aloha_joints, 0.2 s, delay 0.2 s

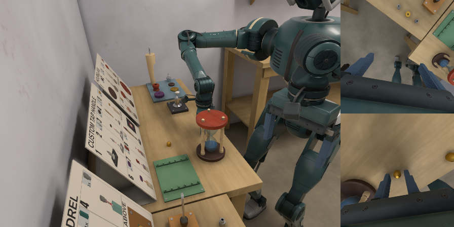R joints 92 47 -113 114 -98 69 -63, 398 -189 840, 0 0 -100, -75 -66 0, 33. L joints 105 41 -89 82 -80 102 -138, 519 237 1080, 1 0 -100, 0 -100 0, 110. Torso joints 380. Base. Camera 946 418 1423, -46 -72 -52, -82 57 -7
[1.837, 0.718, -1.553, 1.432, -1.401, 1.784, -2.408, 1.00, 1.609, 0.816, -1.978, 1.989, -1.709, 1.212, -1.103, 0.30, 0.380, 0.000, 0.000, 0.000]

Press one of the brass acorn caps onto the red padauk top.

[1.837, 0.718, -1.553, 1.432, -1.401, 1.784, -2.408, 1.00, 1.600, 0.814, -1.982, 1.984, -1.718, 1.204, -1.102, 0.00, 0.380, 0.000, 0.000, 0.000]
